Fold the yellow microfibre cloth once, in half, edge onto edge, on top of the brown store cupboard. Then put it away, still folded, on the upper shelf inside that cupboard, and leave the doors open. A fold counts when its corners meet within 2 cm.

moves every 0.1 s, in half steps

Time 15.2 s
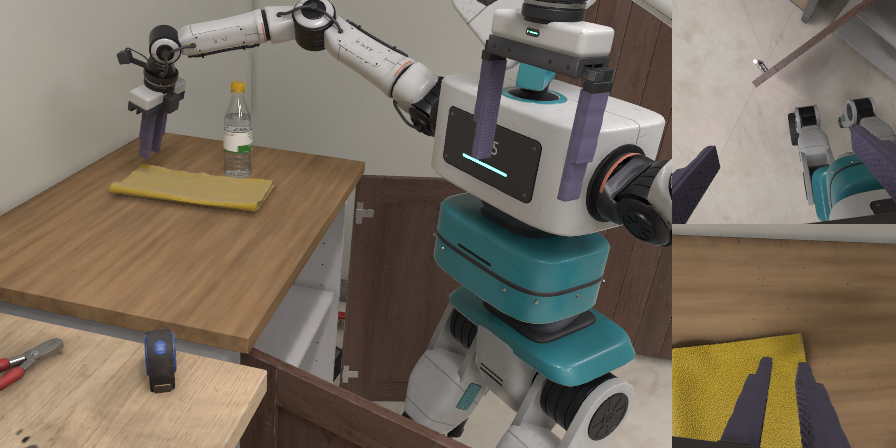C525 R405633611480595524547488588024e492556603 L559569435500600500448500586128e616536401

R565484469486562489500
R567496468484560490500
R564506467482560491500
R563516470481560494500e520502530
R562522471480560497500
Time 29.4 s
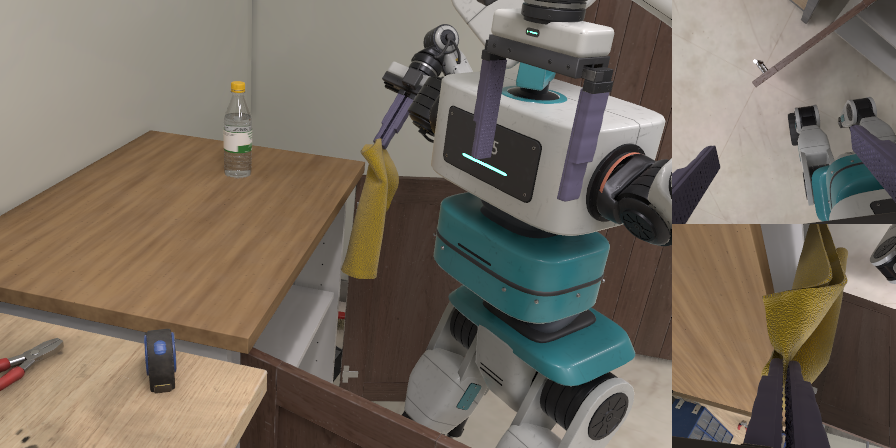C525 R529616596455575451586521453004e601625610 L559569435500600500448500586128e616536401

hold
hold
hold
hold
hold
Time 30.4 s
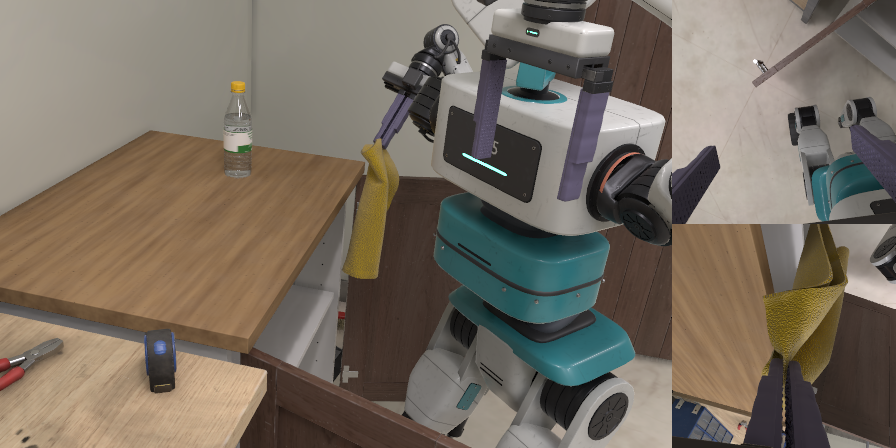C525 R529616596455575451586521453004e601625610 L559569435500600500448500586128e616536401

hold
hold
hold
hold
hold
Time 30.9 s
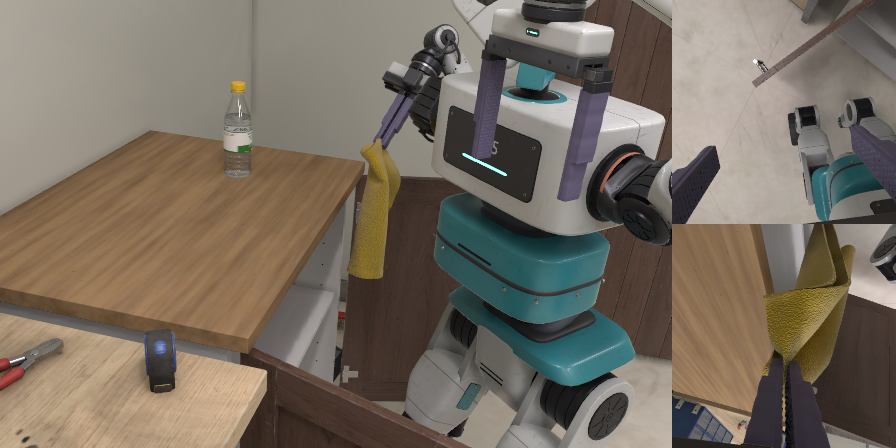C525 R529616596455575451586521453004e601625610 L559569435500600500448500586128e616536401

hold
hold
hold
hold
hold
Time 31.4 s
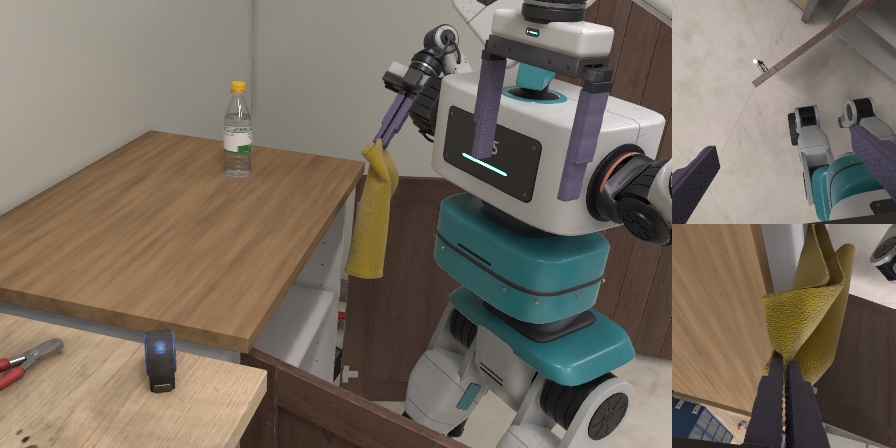C525 R529616596455575451586521453004e601625610 L559569435500600500448500586128e616536401

hold
hold
hold
hold
hold
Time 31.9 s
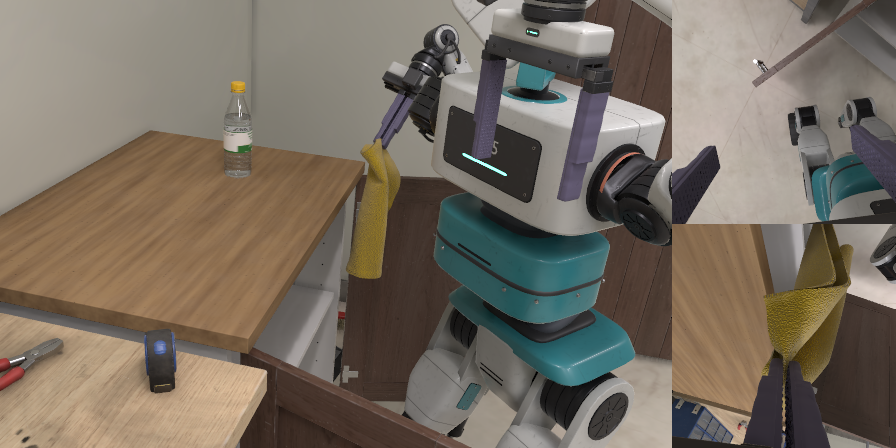C525 R529616596455575451586521453004e601625610 L559569435500600500448500586128e616536401

hold
hold
hold
hold
hold
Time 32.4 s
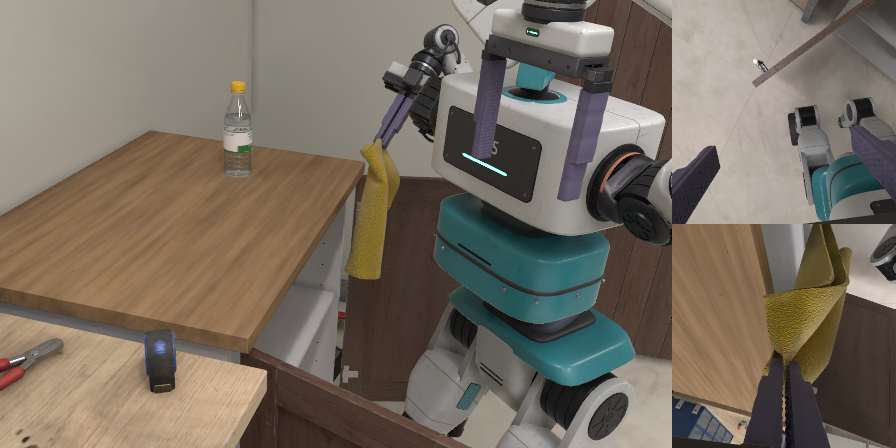C525 R529616596455575451586521453004e601625610 L559569435500600500448500586128e616536401

hold
hold
hold
hold
hold
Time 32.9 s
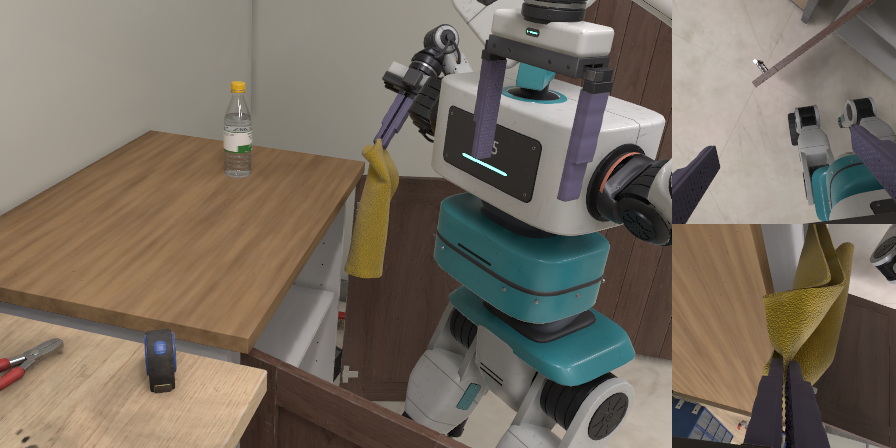C525 R529616596455575451586521453004e601625610 L559569435500600500448500586128e616536401

hold
hold
hold
R500502500 L500502500
R500510500e501510502 L500510500e500510500
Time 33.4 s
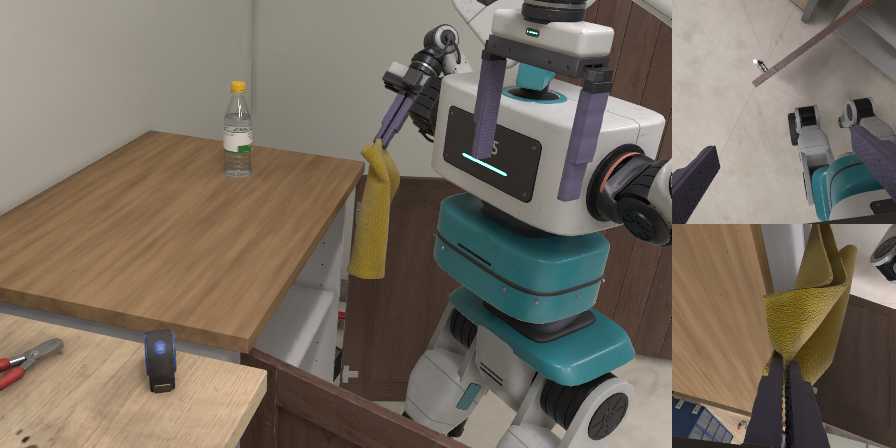C525 R529616596455575451586521453004e601626610 L559569435500600500448500586128e616536401

R500518500e501520502 L500518500e500520500
R500524500e501526502 L500524500e500528500
R500532500e501532502 L500532500e500534500
R500540500e500540500 L500540500e500540500
R500546500e500546496 L500546500e502544499
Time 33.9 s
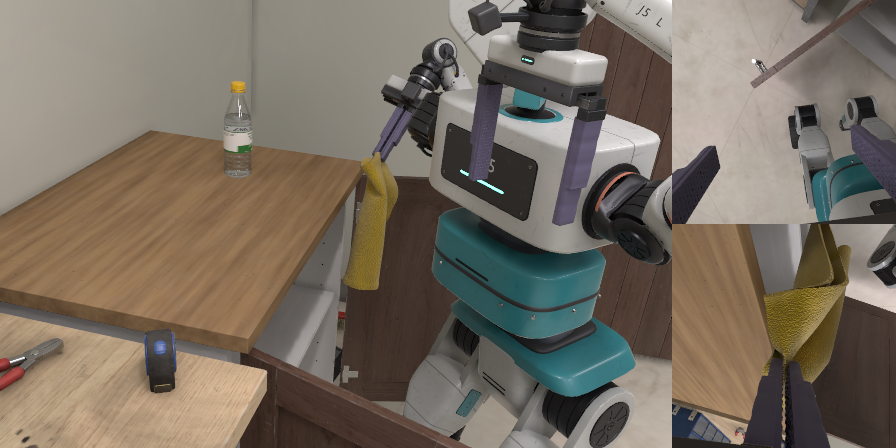C525 R529624596455575451586521453004e601634611 L559577435500600500448500586128e616545401

R500552500e498552492 L500554500e503546496
R500550500e499548494 L500550500e503546496
R500542500e502542499 L500542500e500542500
R500542500e500540500 L500542500e500542500
R498540501e501540502 L500540500e500540500
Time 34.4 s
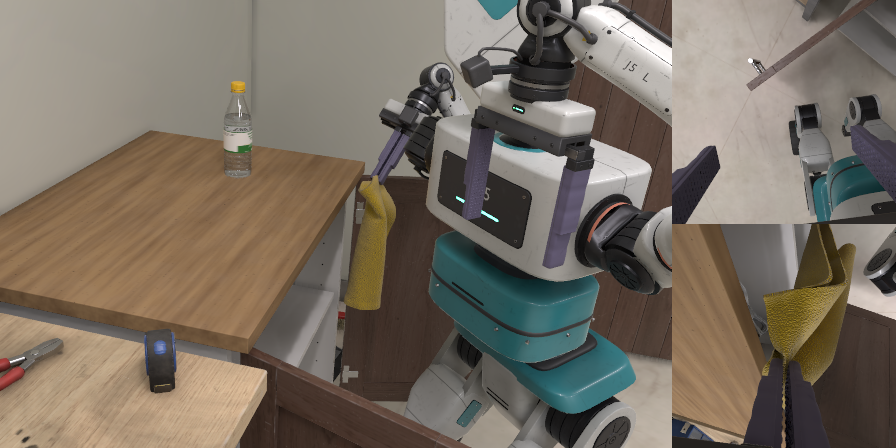C525 R529637596455575452586521453004e601647609 L559590435500600500448500586128e616557401

R500538500e501540502 L500538500e500540500
R500540500e500540500 L500540500e500542500
R500544500e501542497 L500544500e499542498
R500540500e502540499 L500542500e500542500
R500540500e500542500 L500540500e500542500
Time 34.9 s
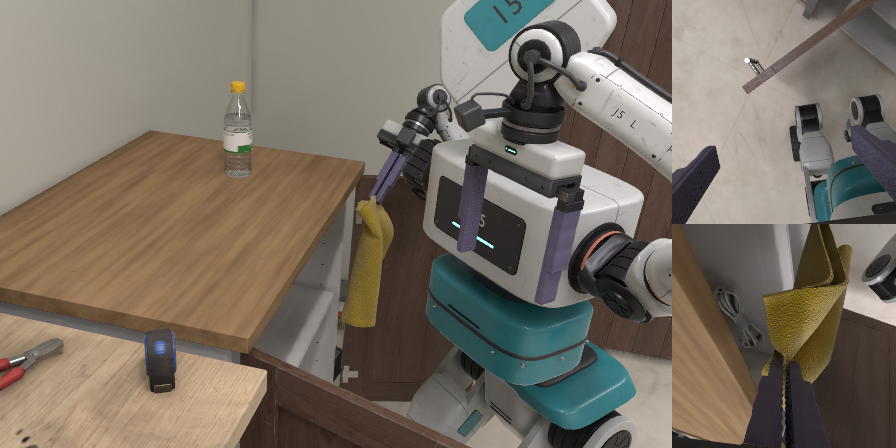C525 R529649596455575451586521453004e601658609 L559602435500600500448500586128e616568401

R501540502e500540500 L500540500e500540500
R500538500e500538500 L500538500e500540500
R500538500e501538502 L500538500e500538500
R500540500e500540500 L500540500e500540500
R500540500e500540500 L500540500e500540500
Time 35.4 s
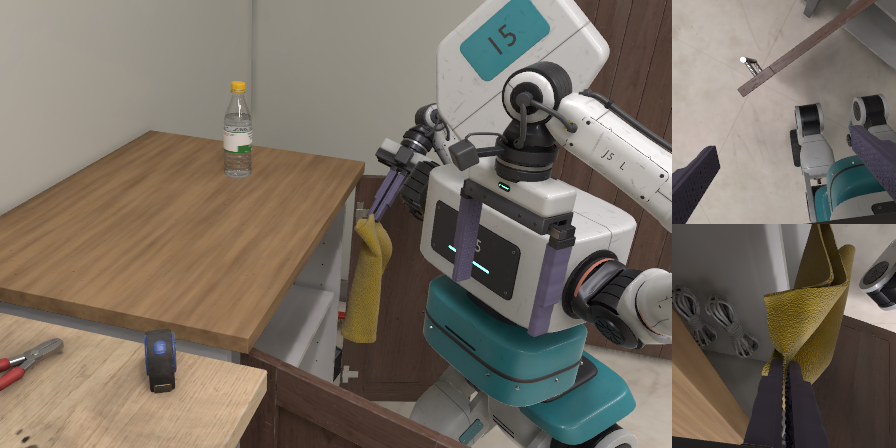C525 R529660596455575451586521453004e601670610 L559613435500600500448500586128e616580401

R500540500e500540500 L500540500e502540499
R500538500e500538500 L500538500e500540500
R500540500e500538500 L500540500e500540500
R500540500e502540499 L500540500e500540500
R500540500e500540500 L500540500e500540500
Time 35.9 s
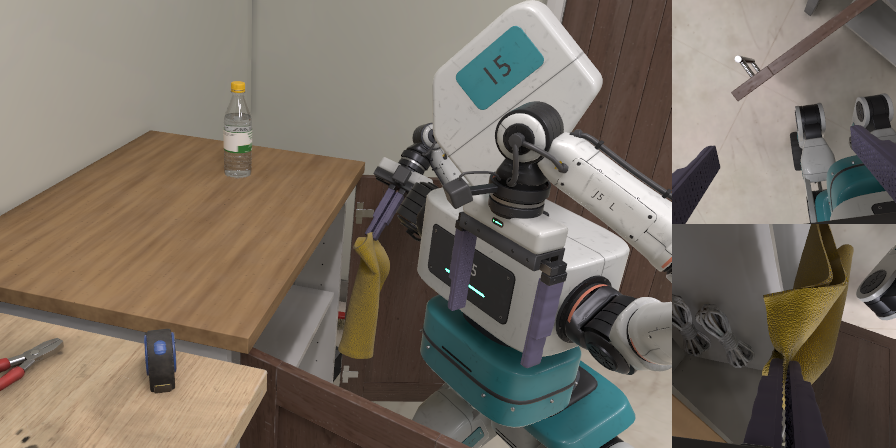C525 R529671596455575451586521453004e601681609 L559624435500600500448500586128e616591401

R500540500e500540500 L500540500e502542499
R500542500e500540500 L500542500e502542499
R500540500e500540500 L500540500e500542500
R500538500e501538502 L500540500e500540500
R501540502e500538500 L500540500e500540500
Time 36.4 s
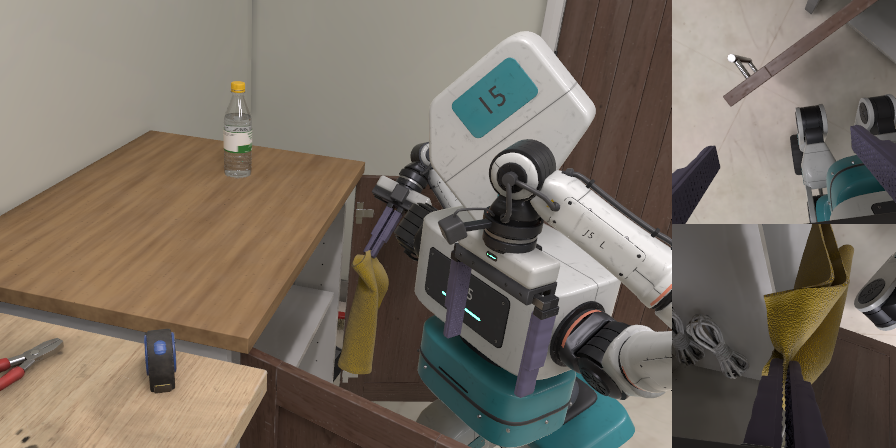C525 R529682595455575451586521453004e601692610 L559635435500600500448500586128e616602401

R501540502e500540500 L500540500e500540500
R500534500e502536504 L500534500e501538502
R500526500e502528508 L500528500e500534504
R498520501e501520506 L500520500e499526503
R500512500e500512500 L500512500e500514500
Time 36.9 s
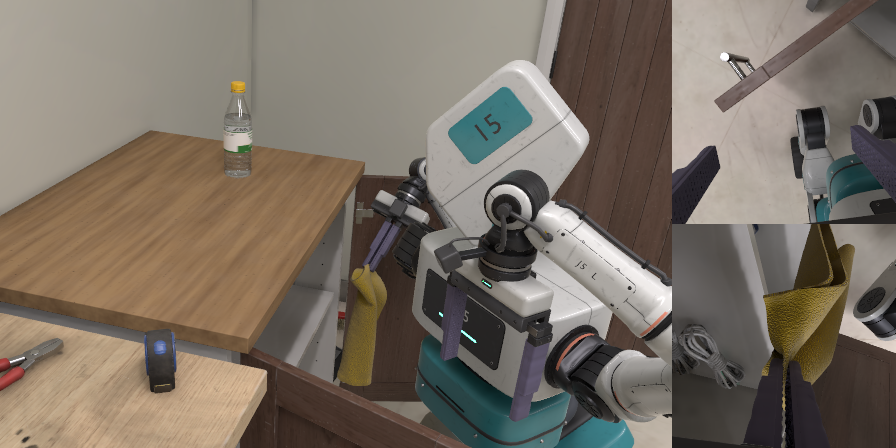C525 R529691596454575452585522453004e601701611 L559644435500600500448500586128e616612401

Re501506497
R500502500
hold
hold
hold
R487522502503496505500e510506484
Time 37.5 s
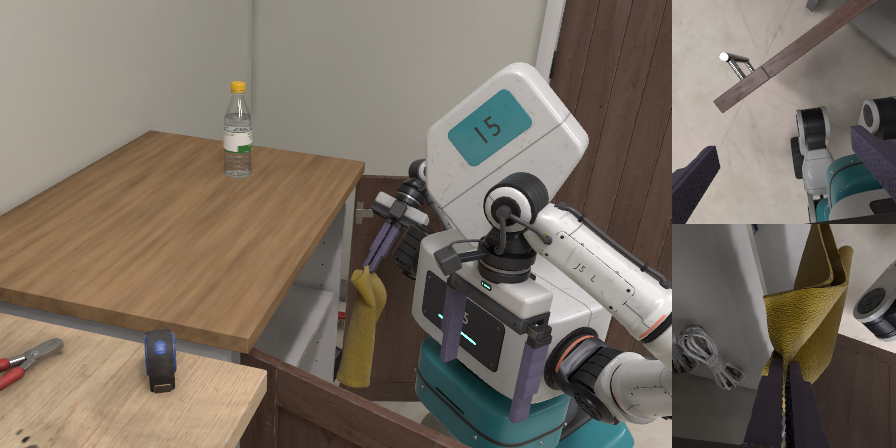C525 R529692596454575452586522453004e601701611 L559644435500600500448500586128e616612401

R473546505505492511500e518510469
R461568507507488514500e507528461
R452582507510482520500e497538459
R445584506512480523500e495534464
R440578506514480524500e488532472
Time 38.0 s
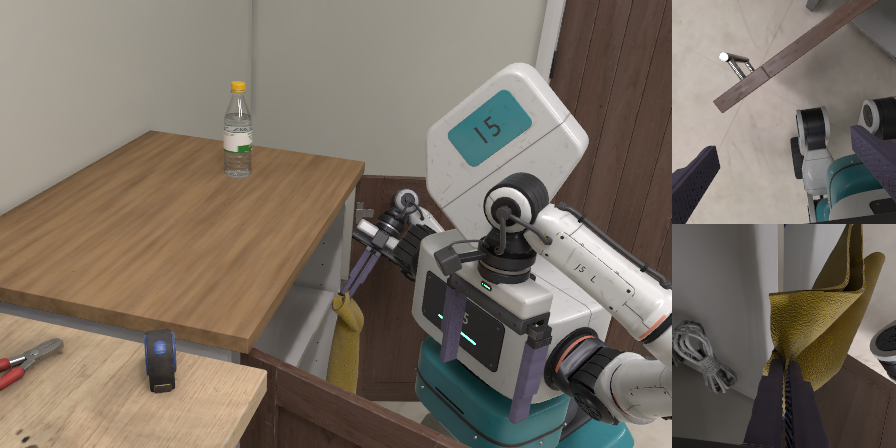C525 R516712597451570448587539470004e602708602 L559644435500600500448500586128e616612401

R424562514515486526500e468540485
R407546520516492528500
R398532525519498528500
R397524528519504528500
R394520529517506529500
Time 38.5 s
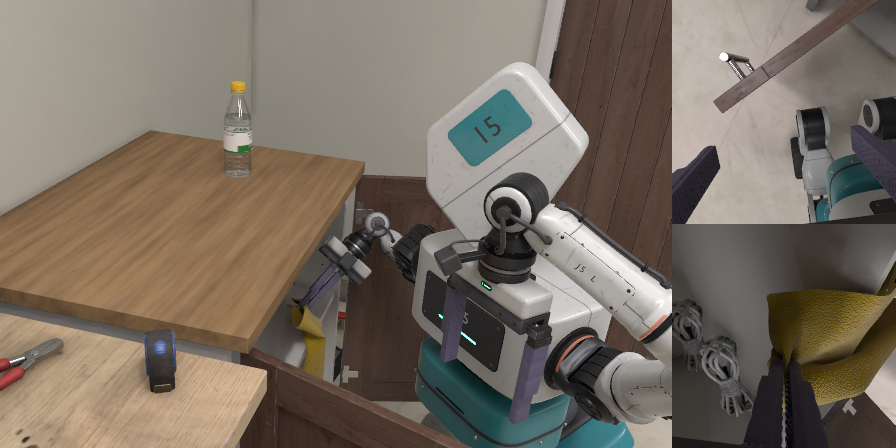C525 R490723602436563455575563481004e590720600 L559644435500600500448500586128e616612401

R394516529515508529500
R394516529514508524500
R394516529513508520500
R396516528509508513500e429520511
R397516528506506508500e425512520
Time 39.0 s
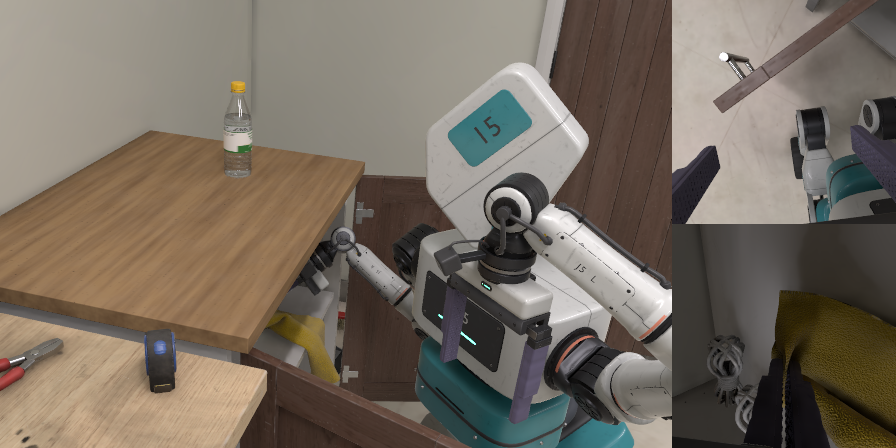C525 R461728609424555465562577484004e573727600 L559644435500600500448500586128e616612401

R397516528504506500500e421500529
R399516527502506495500e415492536
R401518526500504491500e411482541
R403518525500504487500e407472543
R411516523498504483500e408464540
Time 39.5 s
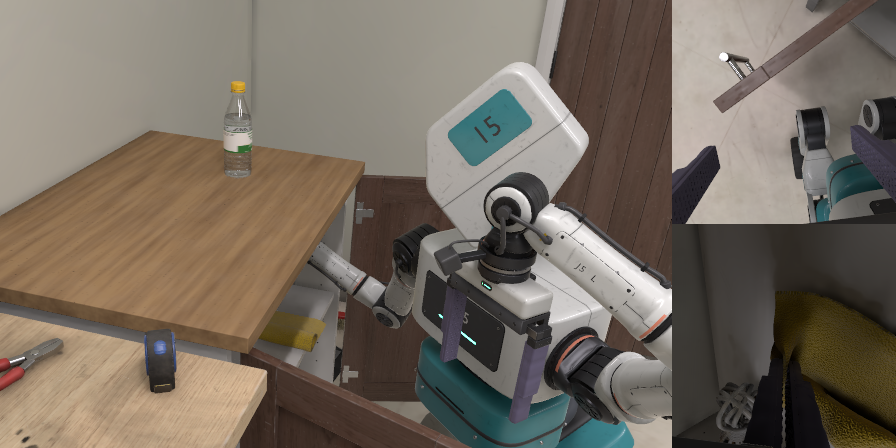C525 R434734615429561467569571483004e549723610 L559644435500600500448500586128e616612401

R422514519497504481500e414460535
R440512515496502484500
R459508512498502487526
R479502508
R493500504
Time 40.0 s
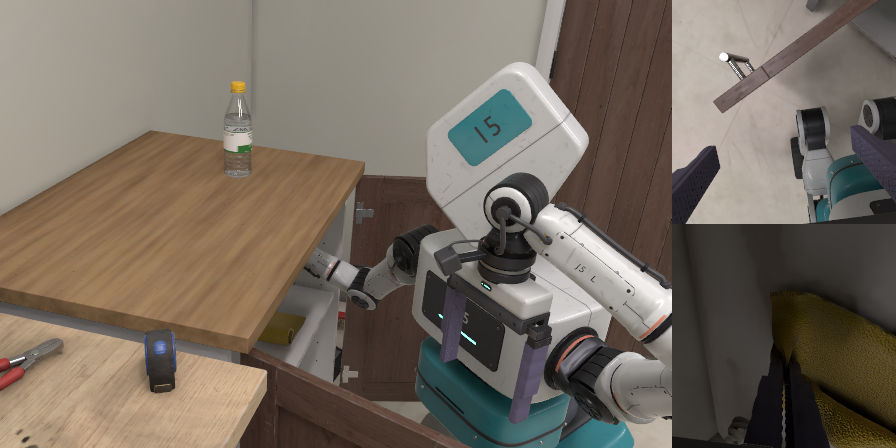C525 R422736617435568466576562481006e533715616 L559644435500600500448500586128e616612401

hold
hold
hold
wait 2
R504476498
R508452498499500503500
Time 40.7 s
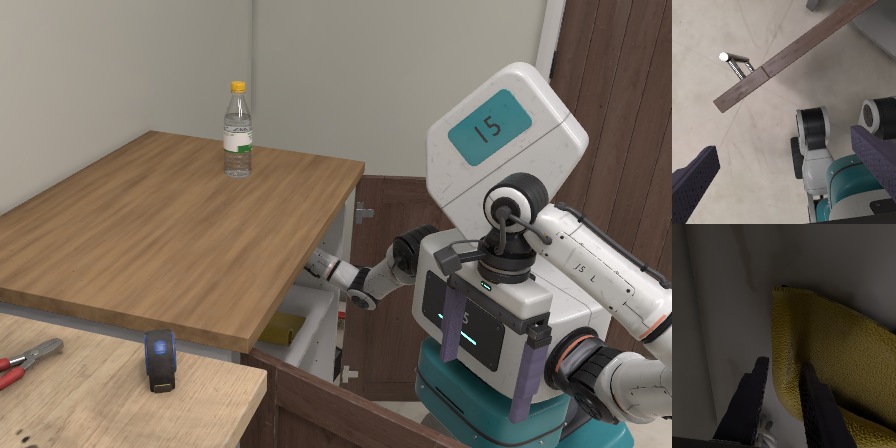C525 R423734617435568466576562481030e533715617 L559644435500600500448500586128e616612401

R526432494502500508500
R548426489503498514500e536518495
R571440484505498522500e560538476
R588462482506500524500e583548460
R597474487505500522500e589544455
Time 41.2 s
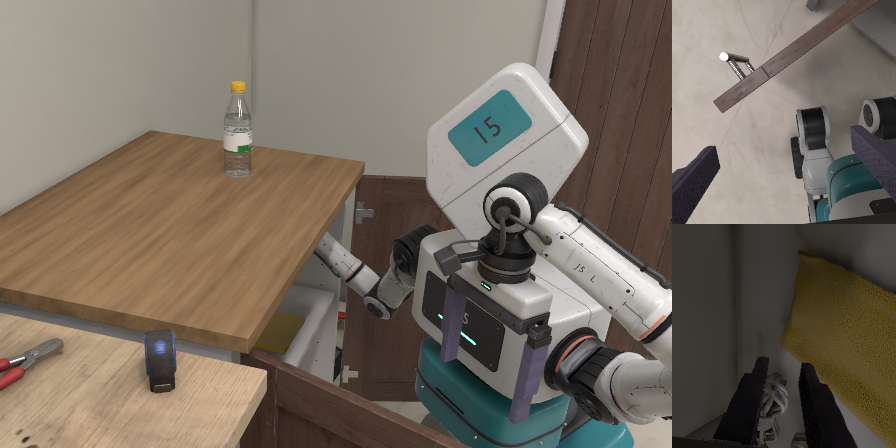C525 R438718615425558469565574483030e546721613 L559644435500600500448500586128e616612401

R599478492504498521500e586534452
R601480496505496518500e581526452
R603480499504496516510e577520452
R602480502501498515500e573514449
R602480502500498513522e569508449
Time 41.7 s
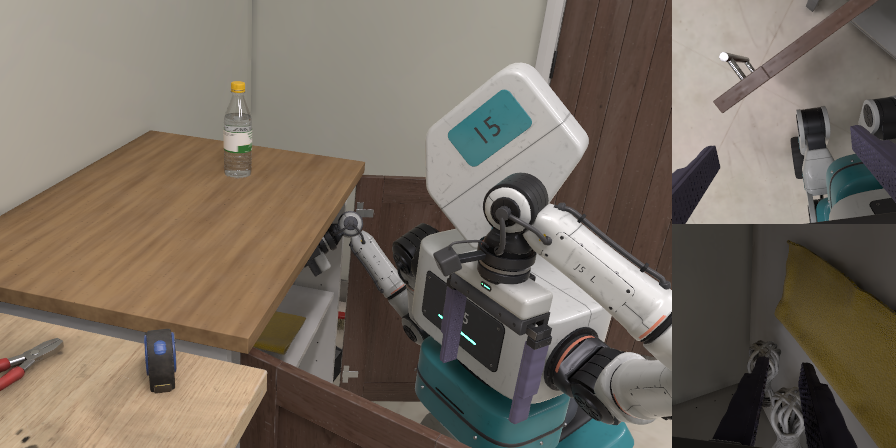C525 R466712614416546470551585487030e569728600 L559644435500600500448500586128e616612401

R602480502502496513500e564504449
R602482502503496514532
R602482502503496514500
R598482504502498513500
R581484504501498511500
